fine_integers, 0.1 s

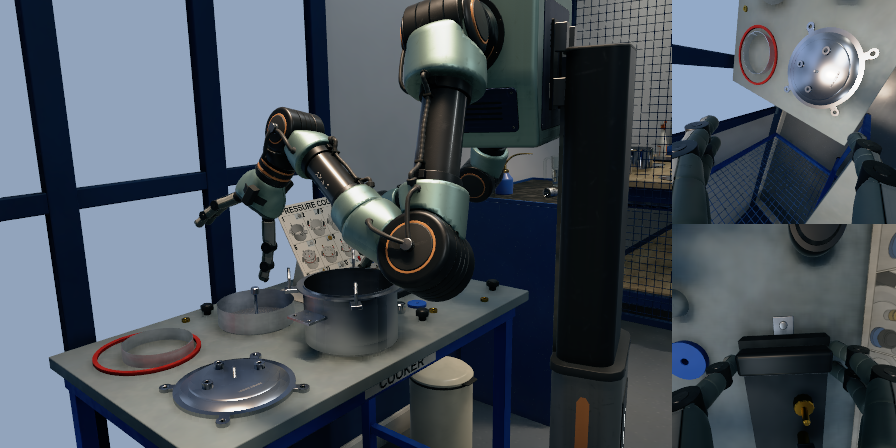R 488 -406 38, 0 0 -100, 97 -26 0, 90, tips 0 -54 147, 12 54 147, -12 54 147. L 434 284 320, 58 0 -81, -81 0 -58, 126, tips 0 75 145, 12 -74 147, -12 -74 147. Base. Camera -213 1064 556, 49 -85 -20, -87 -49 -4
48778,-40588,3753,24870,19139,47,9043,0,-5396,14680,1151,5361,14709,-1152,5353,14701,43422,28379,31954,-18697,18633,-5945,12610,0,7511,14546,1151,-7406,14655,-1151,-7405,14655,0,0,0

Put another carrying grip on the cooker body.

48756,-40575,4649,24869,19136,48,7543,0,-2908,14483,1151,3176,14614,-1152,3166,14606,43412,28368,31957,-18698,18632,-5950,12610,0,7515,14544,1152,-7407,14654,-1151,-7407,14654,-4,8,2
